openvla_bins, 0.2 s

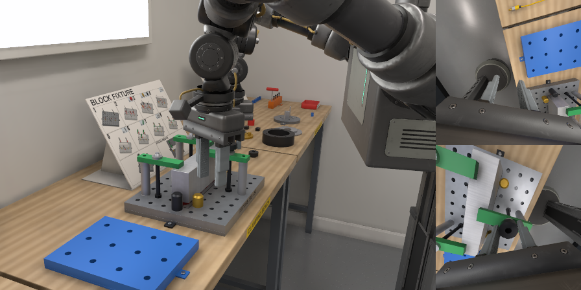R 34 -2 1093, -2 95 32, 99 -3 15, 37. L -11 53 705, -3 95 31, -64 -26 72, 39. Base. Camera 514, 3 -95 -32

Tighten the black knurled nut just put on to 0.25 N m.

128 128 128 126 213 156 57 128 128 128 128 128 128 90 128 128 128
